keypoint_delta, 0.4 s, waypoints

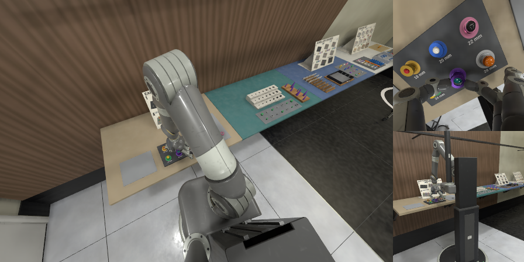R -124 824 405, 3 100 0, 99 -3 -15, 25, tips 0 -26 158, 30 108 170, 0 22 160, -30 95 176. Base. Camera 871, 0 82 57, 100 0 0

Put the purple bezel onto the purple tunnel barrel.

R501509501514500500484500497t500505498i500500500m500492496r500500500
